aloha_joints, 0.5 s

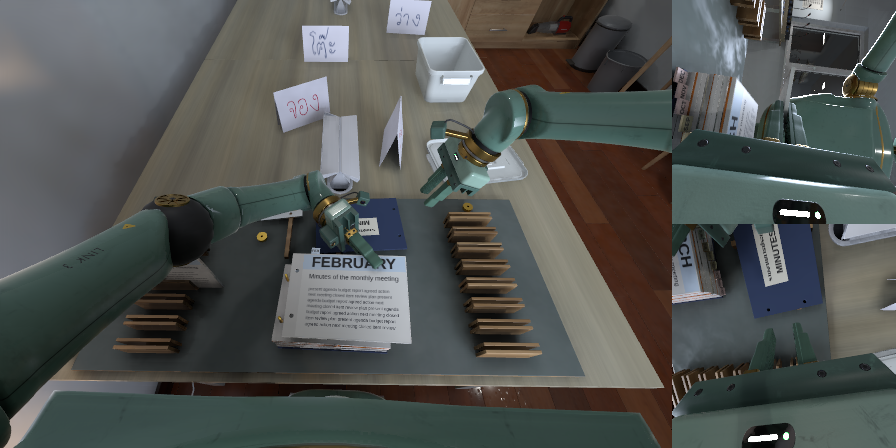R joints 101 39 -118 83 -77 61 98, 533 -186 883, -3 39 -92, 100 9 0, 26. L joints 67 2 -97 40 -60 118 105, 371 -62 881, -78 -62 -3, -9 7 99, 5. Torso joints 318. Base. Head 2 56. Camera 145 1 1342, 56 2 -83, 3 -100 0
[1.162, 0.027, -1.701, 0.690, -1.048, 2.058, 1.829, 0.04, 1.760, 0.688, -2.061, 1.457, -1.352, 1.066, 1.716, 0.23, 0.318, 0.000, 0.000, 0.000, 0.032, 0.980]

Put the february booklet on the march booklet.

[1.148, 0.072, -1.719, 0.687, -1.062, 2.106, 1.784, 0.00, 1.760, 0.688, -2.061, 1.457, -1.352, 1.066, 1.716, 0.23, 0.318, 0.000, 0.000, 0.000, 0.033, 0.980]
